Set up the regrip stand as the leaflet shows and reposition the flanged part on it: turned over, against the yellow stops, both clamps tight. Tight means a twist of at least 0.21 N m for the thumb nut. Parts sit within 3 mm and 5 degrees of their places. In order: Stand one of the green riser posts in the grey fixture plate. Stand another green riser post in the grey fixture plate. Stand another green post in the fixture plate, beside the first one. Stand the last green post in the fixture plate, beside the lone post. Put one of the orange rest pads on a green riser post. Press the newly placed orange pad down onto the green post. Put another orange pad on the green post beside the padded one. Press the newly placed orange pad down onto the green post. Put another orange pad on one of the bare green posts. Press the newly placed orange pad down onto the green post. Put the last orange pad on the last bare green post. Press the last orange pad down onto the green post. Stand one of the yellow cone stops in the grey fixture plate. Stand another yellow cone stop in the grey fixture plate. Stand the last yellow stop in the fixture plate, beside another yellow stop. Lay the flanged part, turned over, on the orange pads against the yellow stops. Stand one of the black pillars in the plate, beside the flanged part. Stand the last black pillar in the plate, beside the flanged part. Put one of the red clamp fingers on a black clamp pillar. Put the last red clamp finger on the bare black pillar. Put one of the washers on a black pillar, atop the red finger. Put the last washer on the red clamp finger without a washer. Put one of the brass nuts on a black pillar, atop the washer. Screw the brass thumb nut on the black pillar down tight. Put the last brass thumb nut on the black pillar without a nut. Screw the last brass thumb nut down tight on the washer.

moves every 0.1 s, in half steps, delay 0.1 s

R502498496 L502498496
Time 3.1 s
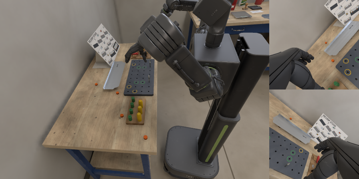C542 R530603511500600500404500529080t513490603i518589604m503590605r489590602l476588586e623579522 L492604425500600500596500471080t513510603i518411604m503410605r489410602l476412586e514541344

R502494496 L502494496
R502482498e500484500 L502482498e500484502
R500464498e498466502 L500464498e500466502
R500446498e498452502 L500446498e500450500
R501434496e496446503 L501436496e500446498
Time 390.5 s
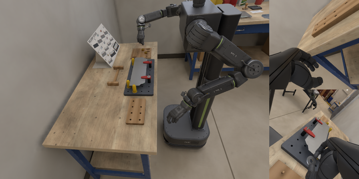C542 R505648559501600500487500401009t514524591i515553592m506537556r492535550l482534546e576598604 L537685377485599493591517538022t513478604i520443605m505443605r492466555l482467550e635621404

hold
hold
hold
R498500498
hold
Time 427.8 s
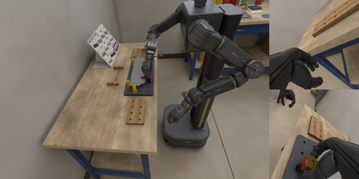C542 R509662463500600500455500411037t513514605i520564605m505565605r491534554l482533547e531623558 L537684378484599493591517538022t513478604i520443605m505443605r492466555l482467550e635622404

R500500502500436500500l500500501
R500498502498444500500l500500501
R500498502498464500500l500500501
Rl500500501
R502498500
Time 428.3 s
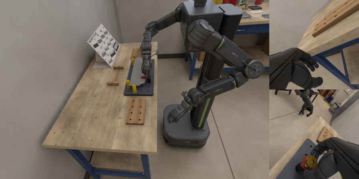C542 R509662463500600500489500401037t513515604i520564605m505564605r491534555l482533549e526616559 L537684378484599493591517538022t513478604i520443605m505443605r492466555l482467550e635622404

Rl501500501
hold
Rt500502500i500498500m500497500
Rt500505500i500496500m500495500
Ri500496500m500495500
Rt500504500i500496500m500495500
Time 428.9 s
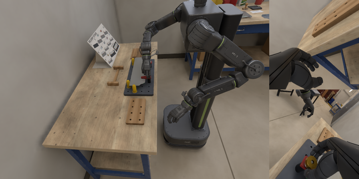C542 R509662463500600500490500401031t513517604i520561605m505561605r491534555l482533550e526615559 L537684378484599493591517538022t513478604i520443605m505443605r492466555l482467550e635622404

Rt500499500i500496500m500495500
Ri500496500m500495500
Ri500496500m500495500
Ri500496500m500500499
Rt500502500i499500500m500498499
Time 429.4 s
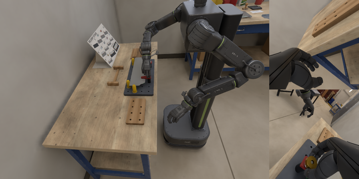C542 R509662463500600500490500401026t513517604i520556605m505555606r491534555l482533550e526615558 L537684378484599493591517538022t513478604i520443605m505443605r492466555l482467550e635622404

Rt501513498i499496499m500494498r500500499l500500499
Rt502523494i498491497m499489496r500500497l500500498
Rt502521494i499490497
R502498502500504500500t502521494i499489497m500487495l501500498
R502498502500518500500t502522493i499488497r500500498l501500498
R502500502502536500500t503524492i498487496m500486494r500500498
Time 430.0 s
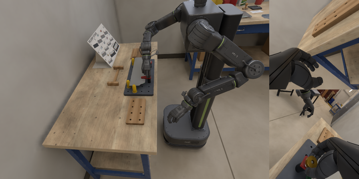C542 R509662463500600500489500401022t512520604i520555605m505554605r491534553l482533548e526616559 L537684378484599493591517538022t513478604i520443605m505443605r492466555l482467550e635622404

R502500502500550500500t503526491m499485494r500500498l500500498
R502500502500556500500t505527490i497486495m498484493r500500498l500500498
R502498502500558502500t505528489m498483492r500500498
R500498502500556502500t507528489r500501498l500501498
R498498504500542502500r500501498
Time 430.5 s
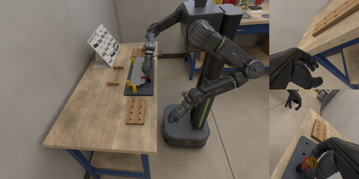C542 R510662463500600500463500407021t510521604i520553605m506555606r492534550l482533545e529621558 L537684378484599493591517538022t513478604i520443605m505443605r492466555l482467550e635622404

Rt510527490i498488496
hold
Rt512528490i498489496m498481491r500501499l500501499
hold
hold
